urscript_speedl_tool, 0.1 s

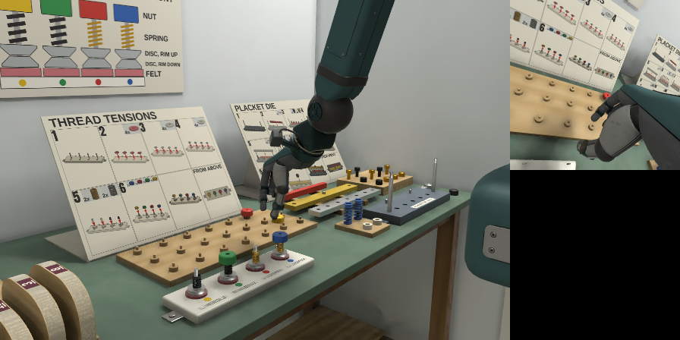R 28 252 857, -21 98 -6, -36 -2 93, 23, tips 15 21 124, 16 73 125, 6 44 74. Camera 341, 0 20 98, 100 0 0

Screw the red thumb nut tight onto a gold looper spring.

speedl(in_tool([-0.023, 0.205, 0.014, -0.02, -0.28, -0.24]), a=5)
rq_move(194)
set_thumb([0.000, 0.000, 0.000])
set_index([0.000, 0.000, 0.000])
set_middle([0.000, 0.000, 0.000])
